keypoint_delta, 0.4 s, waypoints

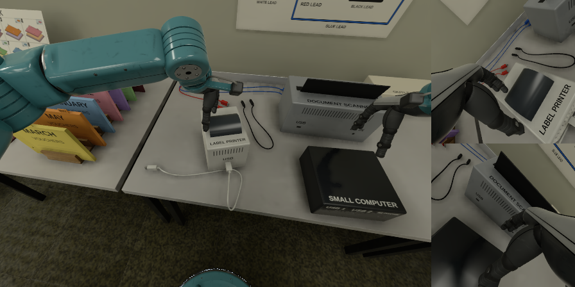R 386 341 287, -5 98 -20, 15 20 97, 96, tips 15 -12 123, 22 97 127, 4 106 125. L -15 328 355, -2 100 -9, -19 -9 -98, 71, tips 15 1 125, 21 -76 126, 4 -94 125. Base. Head 0 52. Camera 493, 0 79 62, 100 0 0

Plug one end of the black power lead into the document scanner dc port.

R473451550437512547529495514t500500500i499508498m500500500 L431453501503513520506490537t500500500i500482499m500500500 B500500500
